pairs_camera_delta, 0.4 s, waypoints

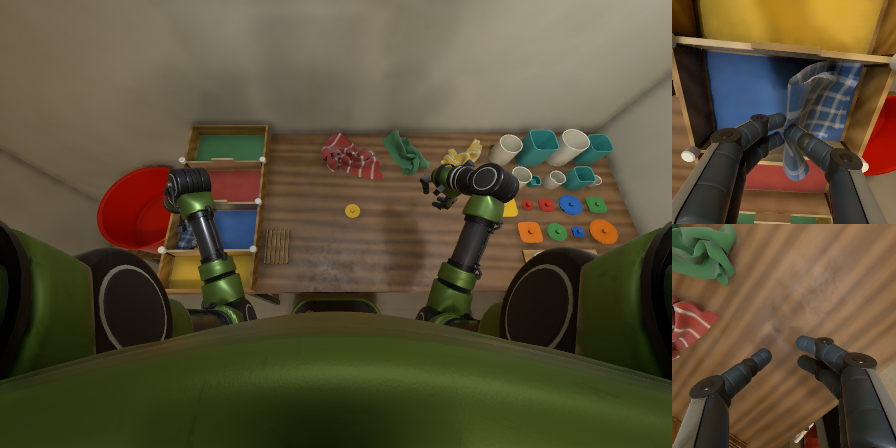R 288 -84 807, 0 22 97, 70 70 -16, 26, tips 0 -22 146, 12 21 147, -12 21 147. L -415 -15 843, 0 36 93, -100 0 0, 0, tips 0 9 145, 12 -6 146, -12 -5 147. Base. Head 0 69. Camera 905, 0 -36 -93

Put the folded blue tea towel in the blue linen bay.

R: thumb thumb_x=+0 thumb_y=+0 thumb_z=+0 index index_x=+0 index_y=+0 index_z=+0 middle middle_x=+0 middle_y=+0 middle_z=+0 | L: position x=+20 y=-4 z=-3 rotation rx=-0.1 ry=+0.1 rz=+0.0 thumb thumb_x=+0 thumb_y=-5 thumb_z=-3 index index_x=+0 index_y=+4 index_z=-2 middle middle_x=+0 middle_y=+6 middle_z=-3 | base forward=+0 left=+0 turn_left=+0.0 | head pan=+0.0 tilt=-0.1
